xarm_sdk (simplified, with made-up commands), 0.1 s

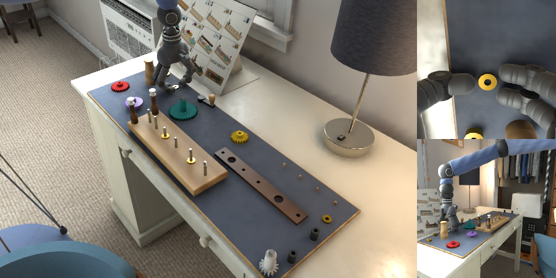R 772 52 13, 0 0 -100, -99 -16 0, 25, tips 0 -24 159, 15 23 160, -15 23 160. Base. Camera 402 -949 701, 33 67 -66, 89 -45 -1
arm.set_servo_cartesian([771.6, 52.4, 12.6, -179.8, -0.1, -80.8])
arm.set_gripper_position(139)
arm.move_thumb(0.0, -24.5, 158.6)
arm.move_index(15.2, 22.9, 160.2)
arm.move_middle(-15.2, 22.9, 160.1)
base.move(0.0, 0.0, 0.0)

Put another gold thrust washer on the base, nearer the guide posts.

arm.set_servo_cartesian([771.5, 52.5, 12.9, -179.8, -0.1, -80.8])
arm.set_gripper_position(79)
arm.move_thumb(0.0, -19.1, 158.5)
arm.move_index(15.2, 18.5, 160.2)
arm.move_middle(-15.2, 18.4, 160.1)
